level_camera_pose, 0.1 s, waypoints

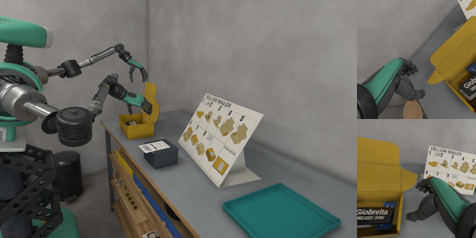R -187 274 1011, 9 87 48, 99 -15 8, 78, tips 15 0 125, 21 93 126, 4 93 125, -13 94 121, -28 94 107. L -257 156 1336, 1 100 0, -97 1 -26, 57, tips 15 -11 124, 21 -83 125, 4 -83 125, -12 -84 122, -28 -86 109. Base. Camera 1224, 1 29 96, 100 -4 0
R453569503509587548599485508078t500500500i500500500m500500500r500500500l500500500 L436539584501600500403501474057t500500500i500500500m500500500r500500500l500500500 B500500500

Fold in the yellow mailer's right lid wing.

R456568502508576564599490499078t500499500 L443542580498600499407497464057m500499500l500499500
